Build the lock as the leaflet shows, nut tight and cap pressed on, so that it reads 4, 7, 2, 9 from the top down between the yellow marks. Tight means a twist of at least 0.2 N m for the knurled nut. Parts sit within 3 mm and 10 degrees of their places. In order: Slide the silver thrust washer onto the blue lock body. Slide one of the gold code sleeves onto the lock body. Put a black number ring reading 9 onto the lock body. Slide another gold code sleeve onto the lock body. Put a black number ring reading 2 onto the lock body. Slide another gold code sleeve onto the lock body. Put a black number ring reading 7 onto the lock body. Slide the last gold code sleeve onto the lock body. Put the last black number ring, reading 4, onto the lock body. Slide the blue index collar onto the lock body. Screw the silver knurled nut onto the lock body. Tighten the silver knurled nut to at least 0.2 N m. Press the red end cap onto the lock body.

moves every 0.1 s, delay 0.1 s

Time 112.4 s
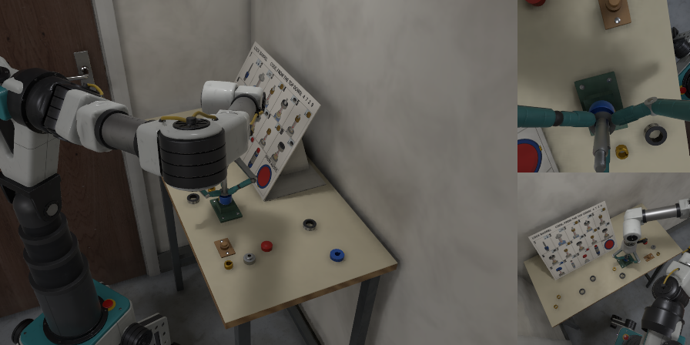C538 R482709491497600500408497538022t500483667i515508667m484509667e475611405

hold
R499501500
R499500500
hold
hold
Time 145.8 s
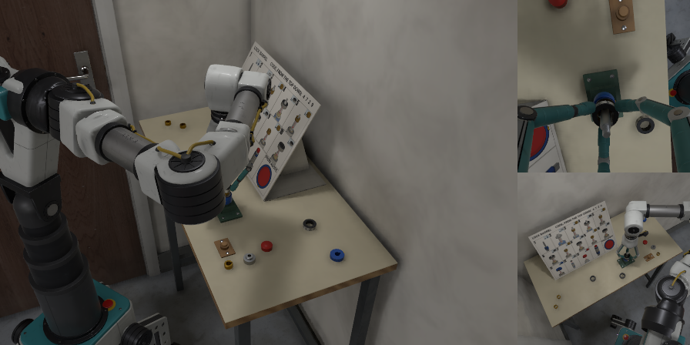C538 R483699491495600501404495528027t500482698i519511699m482510699e474624401

Rt500512497i477490491
hold
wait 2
R499499500
R499500500
R499501500
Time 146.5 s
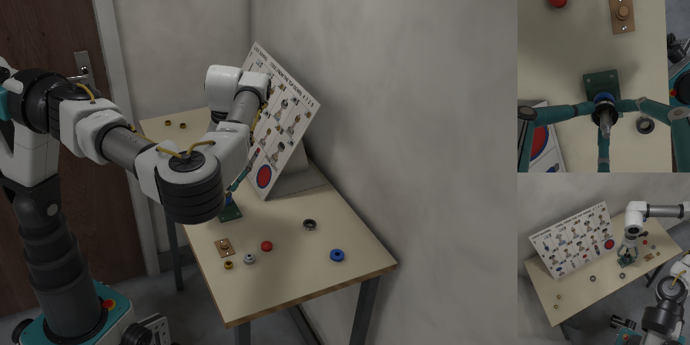C538 R483699491495600501404495528027t500482699i518511699m482510699e474624401

R499501499
R499502500e498503498
R499503500m524491491
R499503501
R498502501
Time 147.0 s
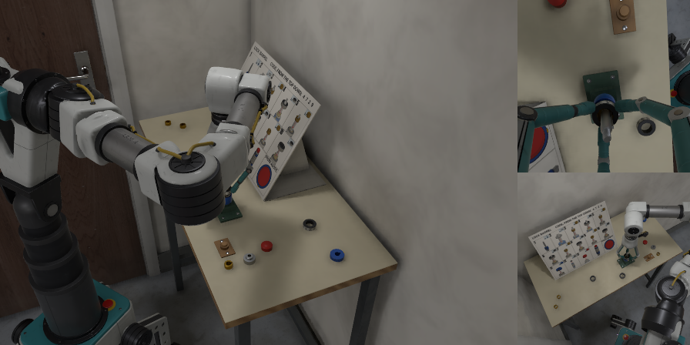C538 R483700491495600501404495528027t500482699i519511699m482510699e474624401

R498502500
R498502500
R498503500
hold
R498502500
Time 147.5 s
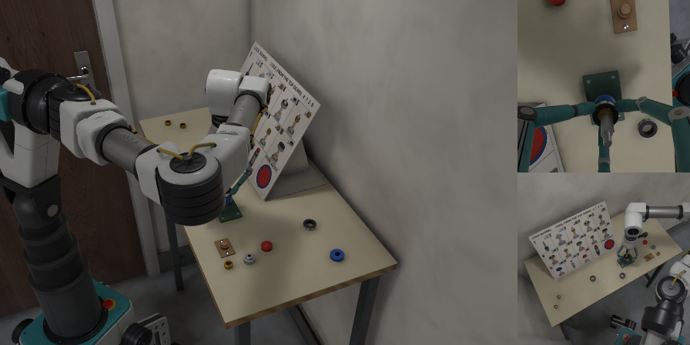C538 R483702491495600501404495528027t500482699i519511699m483511699e474624401

R498502500i476491492m523490491
R499499500
hold
hold
R498499500
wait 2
Rt500511497i477491492m522490491
Rt500505499i489496497m511495497
Rt500499500i500500501m500500501
Ri501501500m499501500
Rt500499500i501501500m499501500
